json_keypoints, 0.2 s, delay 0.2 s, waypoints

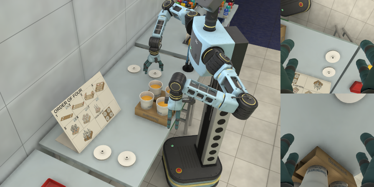R 305 -253 145, 1 0 -100, -98 -18 -1, 104, tips 18 -60 131, 19 60 131, -19 60 131, -19 -60 131. L 319 398 335, 0 0 -100, 25 97 0, 104, tips 19 60 131, 19 -60 131, -19 -60 131, -19 60 131. Base. Camera 602 1322 1325, -10 -74 -66, -99 13 0
{"right": {"points": [303.8, -253.6, 265.0, 366.0, -241.9, 145.6, 244.0, -264.7, 144.3], "thumb": [18.3, -60.2, 130.8], "index": [18.6, 60.1, 130.8], "middle": [-18.6, 59.7, 130.7], "ring": [-18.6, -59.7, 130.8]}, "left": {"points": [318.5, 398.9, 455.5, 334.4, 458.4, 335.3, 303.0, 338.6, 335.6], "thumb": [18.6, 60.1, 130.9], "index": [18.6, -60.0, 130.8], "middle": [-18.6, -60.4, 131.4], "ring": [-18.6, 60.1, 130.9]}, "base": [0.0, 0.0, 0.000]}

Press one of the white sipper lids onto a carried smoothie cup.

{"right": {"points": [269.5, -357.5, 219.8, 332.3, -347.7, 100.4, 209.7, -370.4, 99.2], "thumb": [19.2, -60.1, 131.3], "index": [18.6, 60.1, 131.6], "ring": [-18.6, -59.8, 130.7]}, "left": {"points": [319.5, 400.2, 455.2, 334.6, 458.9, 334.6, 303.4, 339.3, 335.8], "index": [18.6, -59.7, 130.6], "middle": [-18.6, -60.1, 130.5], "ring": [-18.6, 59.7, 130.9]}, "base": [0.0, 0.1, 0.000]}
